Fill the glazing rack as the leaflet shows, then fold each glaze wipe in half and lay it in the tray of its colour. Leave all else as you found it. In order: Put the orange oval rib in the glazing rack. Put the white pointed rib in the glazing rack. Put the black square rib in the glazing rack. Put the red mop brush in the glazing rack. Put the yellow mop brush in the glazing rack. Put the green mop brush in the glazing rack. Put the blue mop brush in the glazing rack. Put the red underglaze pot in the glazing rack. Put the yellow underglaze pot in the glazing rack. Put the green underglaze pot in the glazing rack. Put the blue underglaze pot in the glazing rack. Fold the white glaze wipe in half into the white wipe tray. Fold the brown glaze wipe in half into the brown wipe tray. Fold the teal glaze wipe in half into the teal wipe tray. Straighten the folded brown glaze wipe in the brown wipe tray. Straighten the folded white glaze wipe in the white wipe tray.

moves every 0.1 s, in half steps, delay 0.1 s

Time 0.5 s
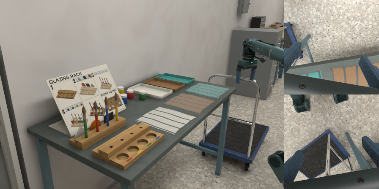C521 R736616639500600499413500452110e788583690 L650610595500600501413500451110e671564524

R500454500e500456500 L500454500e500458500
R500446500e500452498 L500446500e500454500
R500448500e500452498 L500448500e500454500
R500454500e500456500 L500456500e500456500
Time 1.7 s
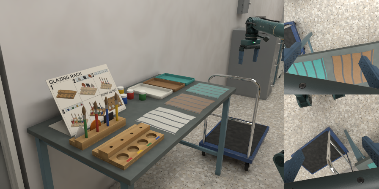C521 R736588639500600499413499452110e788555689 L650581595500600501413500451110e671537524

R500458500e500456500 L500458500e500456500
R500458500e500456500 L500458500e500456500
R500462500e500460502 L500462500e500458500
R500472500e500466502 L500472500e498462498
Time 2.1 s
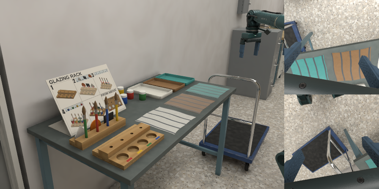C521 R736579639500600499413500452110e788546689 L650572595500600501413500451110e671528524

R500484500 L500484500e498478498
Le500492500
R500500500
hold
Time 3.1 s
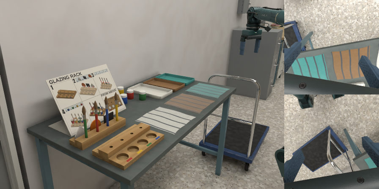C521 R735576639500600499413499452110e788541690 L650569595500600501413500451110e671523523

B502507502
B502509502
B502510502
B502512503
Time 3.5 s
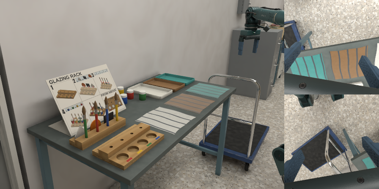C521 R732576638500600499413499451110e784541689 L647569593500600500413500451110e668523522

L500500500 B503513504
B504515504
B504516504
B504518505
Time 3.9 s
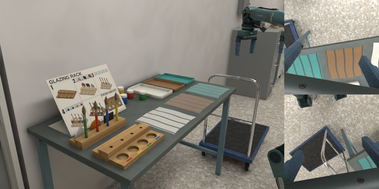C521 R726576636500600499413499450110e778541687 L641569590500600501414500450110e664523519

B504520505
B505521505
B505522506
B506524507
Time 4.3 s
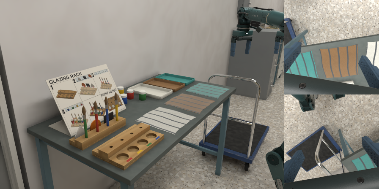C521 R715576632500600499414499449110e766541684 L632569585500600500414500448110e655523514

B506525507
B506527507
B506528507
B507529508
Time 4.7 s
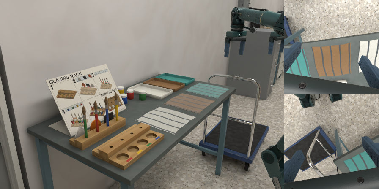C521 R703576627500600499415499447110e753541680 L621569579500600501416500446110e645523508

B507531508
B507532508
B507533508
B508534509
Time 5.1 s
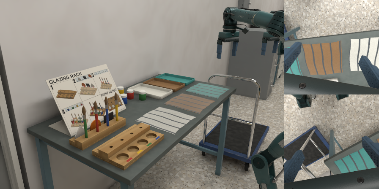C521 R691576622500600499416499445110e742541677 L610569572500600501417500445110e637523503

B508535510
B508536510
B508537510
B508538510
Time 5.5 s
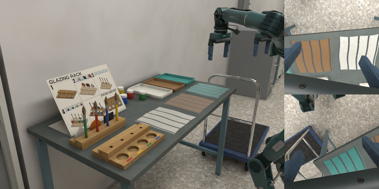C521 R674576614500600499418499442110e720541670 L594569562500600501418500442110e622523492

B509539510
B509539510
B509540510
B509540511
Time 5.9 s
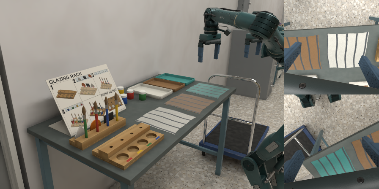C521 R659576607500600499420499440110e706541665 L580569552500600500420500440110e612523485

B509541511
B509541511
B509542511
B510542511
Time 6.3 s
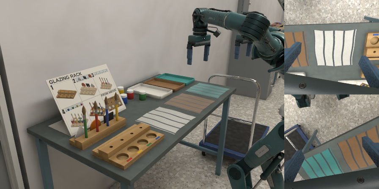C521 R641576598500600499422500438110e687541657 L565569541500600501422500437110e598523475

B510543511
B509543511
B509543511
B509543512
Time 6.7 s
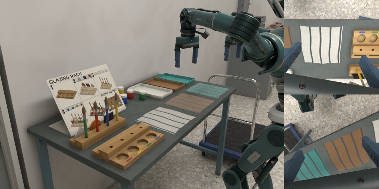C521 R623576588500600499424499435110e667541649 L549569528500600500424500435110e585523463

B510543512
B510543511
B510542511
B509542511
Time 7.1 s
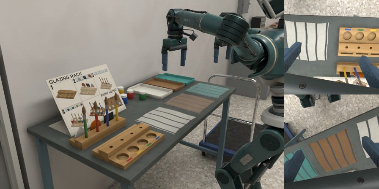C521 R606576578500600499426500433110e648541640 L533569515500600500426500432110e571523452

B509542511
B509542511
B509542511
B509541511
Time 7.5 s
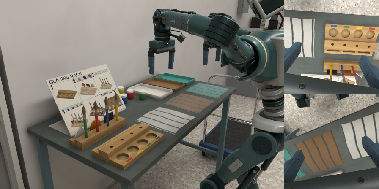C521 R589576566500600499428500430110e628541630 L518569502500600501429500430110e558523439

B509540511
B509540511
B509539510
B509538510
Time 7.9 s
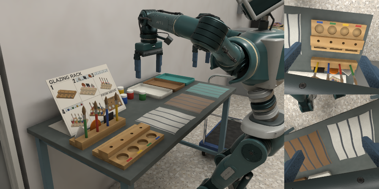C521 R573576555500600499430500428110e610541620 L504569488500600500431500428110e546523427

B508537510
B508536510
B508535509
B508535509
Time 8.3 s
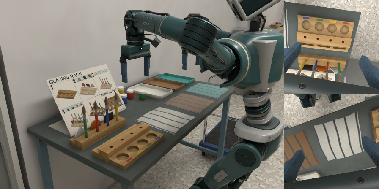C521 R557576543500600499433500426110e590541608 L490569474500600501433500426110e533523413

B508534509
B507533509
B507532508
B507530508
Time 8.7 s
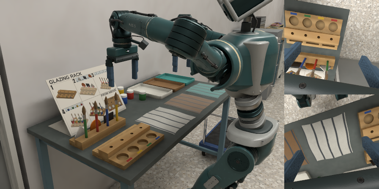C521 R544576533500600499435500424110e576541599 L480569463500600501435500424110e524523402

B507529508
B506528507
B506527506
B506525506
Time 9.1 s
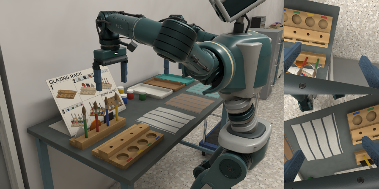C521 R534576525500600499436500423110e564541591 L471569453500600500437500423110e516523393

B505523507
B505522506
B505521506
B505520505
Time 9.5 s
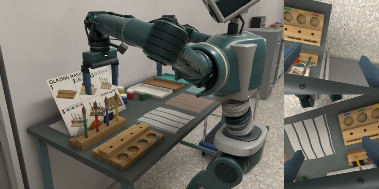C521 R527576519500600499438500422110e557541586 L465569445500600500438500422110e512523388

B504518505
B503516504
B503514504
B503513503
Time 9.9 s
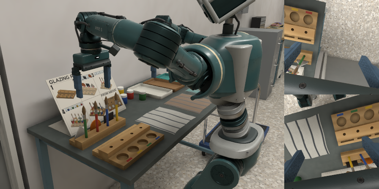C521 R520576512500600499439500421110e548541579 L459569438500600500439500421110e506523380

B503511503
B502510503
B502508502
B502506501
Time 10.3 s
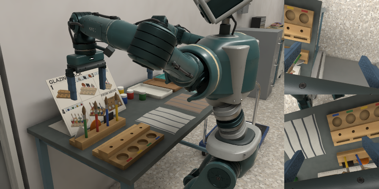C521 R516576509500600499439500421110e545541577 L456569435500600500440500420110e504523378

B501505501
hold
hold
hold
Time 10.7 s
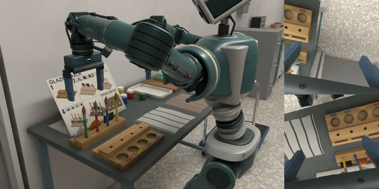C521 R515576508500600499439500420110e543541575 L455569433500600501440500420110e503523376

hold
hold
hold
hold
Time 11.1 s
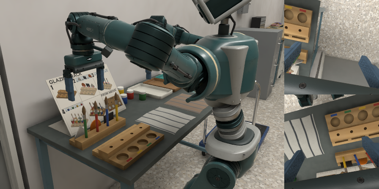C521 R515576508500600499439500420110e543541575 L455569434500600500440500420110e503523376

hold
R503506506498506498500e508500511
R508512511493512497500e518498521
R514518522489518494500e531502537
R517524530485524493500e539516550
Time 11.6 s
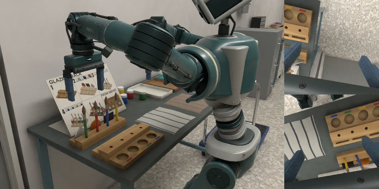C521 R516578510501600496435498424110e546541579 L455569434500600500440500420110e503523376

R520528533480530491500
R520530535480530491500
R520530535480530491500
R518530533482530489500
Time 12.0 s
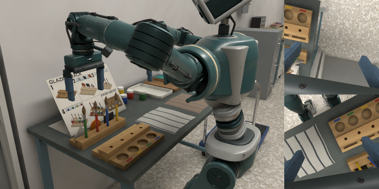C521 R520583516505599484422494438110e553547588 L455569434500600500440500420110e503523376

R518530533482530489500
R518528533480532491500
R516528532480532491500
R516530532480530491500e567548533
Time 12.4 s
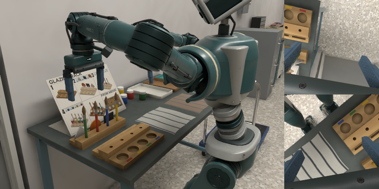C521 R523589523506595469410492457110e565555597 L455569434500600501440500420110e503523376

R515530530479530494500e569550527
R515530528479530495500
R513532526477530496500
R508532525477528498500
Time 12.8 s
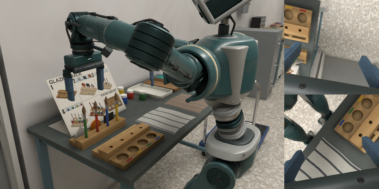C521 R527596530501588452402492483110e584567604 L455569434500600500440500420110e503523376

R508530525478528500500
R508530523476530500500
R508528521474528502500
R505528519474528504500
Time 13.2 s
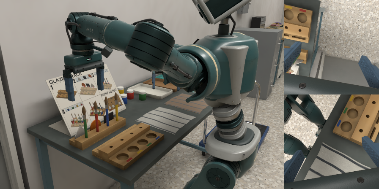C521 R529602535490578438401491506110e601573606 L455569434500600500440500420110e503523376

R505528517474528504500
R503528516474526504500
R500528514475526506500
R498528514475526508500
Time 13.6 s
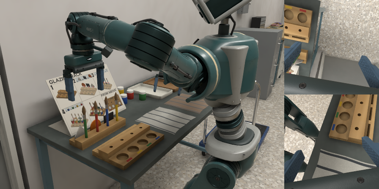C521 R530607538476566429403491524110e612576605 L455569434500600501440500420110e503523376

R498528514475526510500
R498528514476526512500
R498528513474526513500
R498526511474526513500
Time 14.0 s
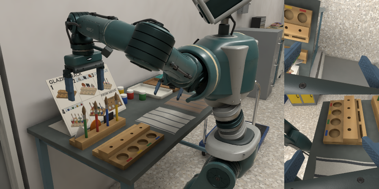C521 R529613541458550425410490543110e624578602 L455569434500600500440500420110e503523376

R498524511476526512500
R498524511476526512500
R498526513476526512500
R498526513476524512500
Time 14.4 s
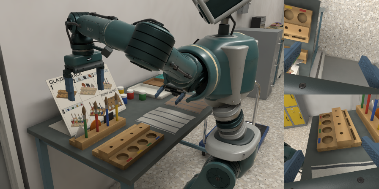C521 R529618543440532427421492561110e633581598 L455569434500600500440500420110e503523376

R498524513476524512500e528544465
R498524513478522512500e531552458
R501520508483518509500e526544461
R501514506487514506500e519532468
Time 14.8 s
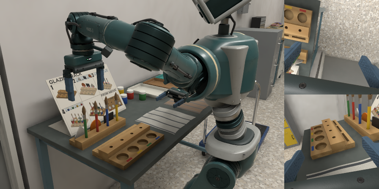C521 R528624546426514434433498575110e639589591 L455569434500600500440500420110e503523376

Re509516482
hold
hold
hold
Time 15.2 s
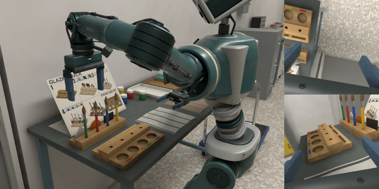C521 R529625547422508438438500579110e641593587 L455569434500600500440500420110e503522376

hold
L498502500502502500500
L492506499506508499500
L486510500510514498500
L480514501514518498500e486540490
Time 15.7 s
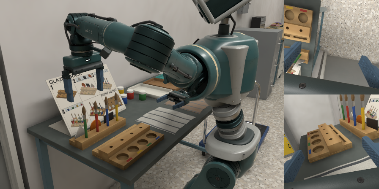C521 R529625547422508438438500579110e641593587 L453570434501600504436504424110e502525375

L476520504516524497500e480552489
L471526509520530499500e474560492
L468532516522536498500e471564497
R500502500 L464536524524542500500e464568504
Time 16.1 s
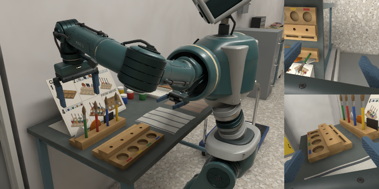C521 R529625547422508438438500579110e641593587 L448574435504599516424513437110e499533374

L462540537525550502500e454574514
L460540549525556506500e449572523
L460542564526562508500e443570536
L463540579526568512500e437566549
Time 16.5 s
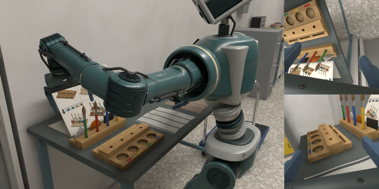C521 R529626547422508438438500579110e641593587 L439584445512594533404520479110e486552379

L465536593523574516500e434560562
L469530605521578519500e432540577
L473522616518580523500e432524587
L482514621517582526500e437508594
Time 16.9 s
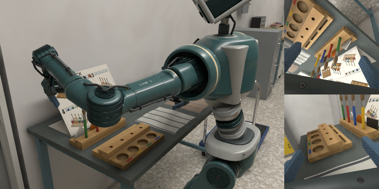C521 R529626547422508438438500579110e641593587 L433590467521590538407507536110e472561395

L491506623513584526500e443500603
L499500624509586529500e449482606
L506496617505584530500e459470604
L510490606501582528500e469460603
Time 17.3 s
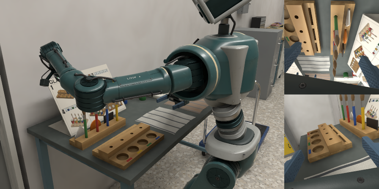C521 R529626547422508438438500579110e641593587 L432591490525592531439490579110e463560411

Re500500498 L513484597499580529500e479454601
L511482587496574527500e490450593
L509480574495568527500e496448586
L507476564492562526500e503448577
